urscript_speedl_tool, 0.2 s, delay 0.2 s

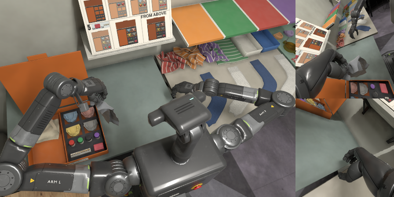R 247 1002 611, -9 99 5, -87 -11 48, 45, tips 15 17 125, 21 77 125, 4 77 125, -13 78 122, -28 79 109. L -148 756 438, 3 100 3, -75 4 -67, 0, tips 16 -42 121, 21 -57 124, 4 -54 124, -12 -52 122, -28 -54 109. Base. Camera 1901, 6 86 51, 100 -7 0

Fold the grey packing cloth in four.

speedl(in_tool([0.000, 0.000, 0.000, 0.00, 0.00, 0.00]), a=5) # right
rq_move(135) # right
set_thumb([0.000, 0.000, 0.000]) # right
set_index([0.000, 0.000, 0.000]) # right
set_middle([0.000, 0.000, 0.000]) # right
set_ring([0.000, 0.000, 0.000]) # right
set_little([0.000, 0.000, 0.000]) # right
speedl(in_tool([0.000, 0.000, 0.000, 0.00, 0.00, 0.00]), a=5) # left
rq_move(255) # left
set_thumb([0.000, 0.000, 0.000]) # left
set_index([0.000, 0.000, 0.000]) # left
set_middle([0.000, 0.000, 0.000]) # left
set_ring([0.000, 0.000, 0.000]) # left
set_little([0.000, 0.000, 0.000]) # left
set_base([0.000, 0.000, 0.00])
